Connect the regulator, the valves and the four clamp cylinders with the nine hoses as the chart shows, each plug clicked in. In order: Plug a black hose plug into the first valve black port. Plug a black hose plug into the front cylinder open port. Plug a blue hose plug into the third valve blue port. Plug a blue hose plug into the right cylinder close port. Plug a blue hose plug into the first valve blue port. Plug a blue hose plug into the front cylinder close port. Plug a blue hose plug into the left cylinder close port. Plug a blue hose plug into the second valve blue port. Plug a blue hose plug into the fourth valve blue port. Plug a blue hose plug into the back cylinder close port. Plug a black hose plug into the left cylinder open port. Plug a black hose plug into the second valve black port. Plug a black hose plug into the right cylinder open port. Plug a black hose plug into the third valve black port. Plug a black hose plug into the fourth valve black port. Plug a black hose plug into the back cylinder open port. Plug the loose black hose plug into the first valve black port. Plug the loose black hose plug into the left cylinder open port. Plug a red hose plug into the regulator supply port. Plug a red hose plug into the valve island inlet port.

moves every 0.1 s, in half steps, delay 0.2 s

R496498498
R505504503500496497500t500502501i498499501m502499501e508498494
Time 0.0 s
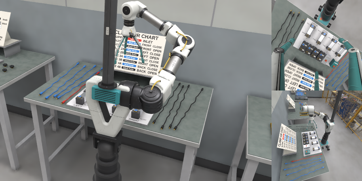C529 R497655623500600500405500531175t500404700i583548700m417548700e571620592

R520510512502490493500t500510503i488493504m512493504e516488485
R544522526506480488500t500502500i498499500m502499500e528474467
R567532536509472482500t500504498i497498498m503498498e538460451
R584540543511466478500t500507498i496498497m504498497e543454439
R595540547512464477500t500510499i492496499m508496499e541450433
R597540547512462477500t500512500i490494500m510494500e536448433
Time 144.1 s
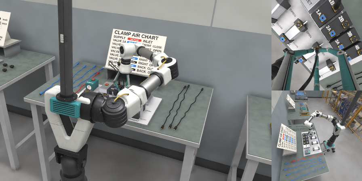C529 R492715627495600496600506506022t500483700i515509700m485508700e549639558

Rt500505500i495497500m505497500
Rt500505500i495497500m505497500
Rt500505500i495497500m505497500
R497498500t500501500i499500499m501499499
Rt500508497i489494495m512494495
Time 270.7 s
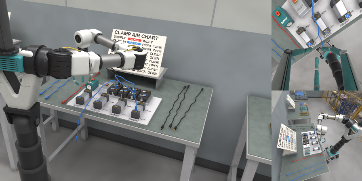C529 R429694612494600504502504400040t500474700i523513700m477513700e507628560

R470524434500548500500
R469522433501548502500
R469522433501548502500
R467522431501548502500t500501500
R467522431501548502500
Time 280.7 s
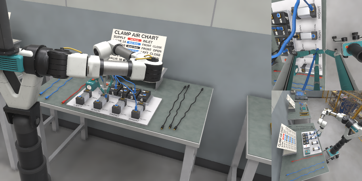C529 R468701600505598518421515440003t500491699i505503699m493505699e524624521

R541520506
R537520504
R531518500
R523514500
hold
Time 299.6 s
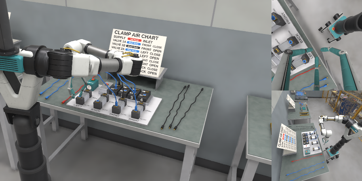C529 R419707598500600499401500484035t500476699i520512699m480512700e500639565

R376518547502532499500t500503499i495497498m505497498
R381522553500530500500t500499500i501501500m498501500
R391528562501524502500t500499501
R401532572501518502500t500499501i503502501
R412540579
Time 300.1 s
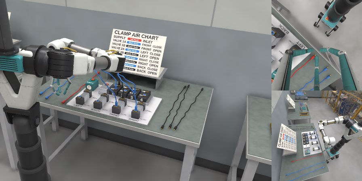C529 R394710609501600499400501508026t500479698i516509698m484509698e478644583

R417546582
R420550583503502500500
R423550580
R431548574
R442544568
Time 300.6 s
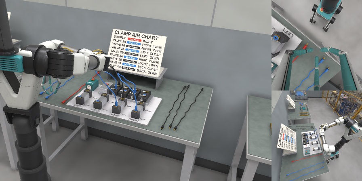C529 R376719625501600499401501516031t500478700i519511699m481511699e457648591

R454538555
R463532543
R473524530
R478518520
hold
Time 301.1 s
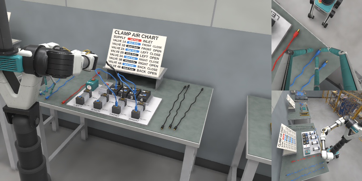C529 R364728638501600499401501516031t500478700i519511699m481511699e441650594

hold
hold
hold
R497504500
R496512498
R496522498
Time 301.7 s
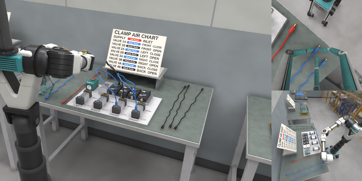C529 R362730641500600500401500516031t500478700i519511699m481511699e437650595

R493528498
R494532499
R493534501
R494530499
R496524498
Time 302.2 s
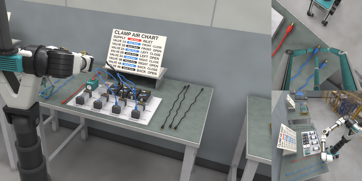C529 R361735641500600500401500516031t500478700i519511699m481511699e436652594

hold
R499506498
Rt500503500i498499500m502499500
Rt500505500i497498500m504498500
Ri494497500m506497500
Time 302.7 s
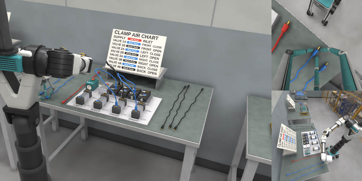C529 R361739641500600500401500516031t500478699i519511699m481511699e435654593

Rt500505500i497498500m503498500
R499502498t500505500i497498500m503498500
Ri497498500m503498500
Rt500504498i494496498m505497498
Rt500515494i481488492m518490492
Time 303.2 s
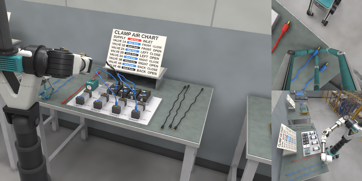C529 R361739642500600500401500516021t500483699i515509699m486508699e435654593

Rt500525490i470482485m528483486
Rt500527489i470480484m526482486
Rt500529488i476481486m519482489
Rt500522491i481483490m514485492
Rt500516495i488486494m508488496
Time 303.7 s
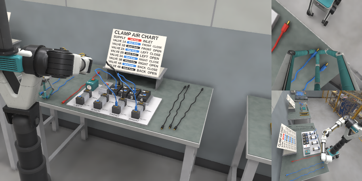C529 R361739641500600500401500516004t500488698i506506696m497505695e435654593

Rt500514495i492487495m505489497
R498498494t500515495i491486494m506488496
R497496487t500514496i494488496m504489497
R495492468500498500500t500515495m503490497
R493488449500496500500i494492497
